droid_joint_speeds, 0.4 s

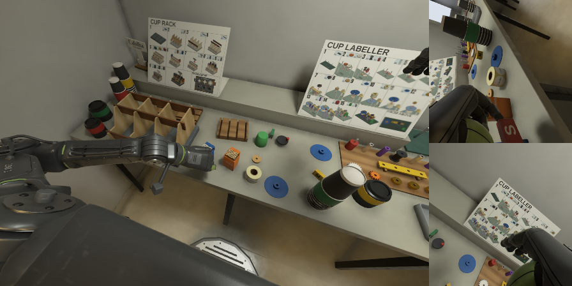R joints 93 46 -46 105 -109 112 -134, 475 -241 433, 0 0 -100, 100 0 0, 96, tips 15 -12 123, 21 106 124, 4 106 125, -13 107 122, -28 104 102. L joints 32 68 -60 134 44 -41 -24, 370 165 77, 50 6 -87, -13 99 0, 22, tips 15 -21 124, 14 -71 125, 6 -44 64, -10 -41 57, -22 -41 51. Torso joints 419. Base. Head 20 52. Camera 93 26 600, 58 21 -79, 34 -94 0

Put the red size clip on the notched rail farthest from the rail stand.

[0.00, 0.00, 0.00, 0.00, 0.00, 0.00, 0.00, 0.00, 0.000, 0.000, 0.000, 0.000, 0.000, 0.000, 0.000, 0.000, 0.000, 0.000, 0.000, 0.000, 0.000, 0.000, 0.000, 0.27, 0.34, 0.15, 0.17, 0.62, -0.02, -0.21, 0.93, 0.000, 0.000, 0.000, 0.000, 0.000, 0.000, 0.000, -0.003, -0.002, 0.001, -0.002, -0.002, 0.000, 0.000, 0.000, 0.000, 0.000, 0.000, 0.000, 0.00, 0.00]
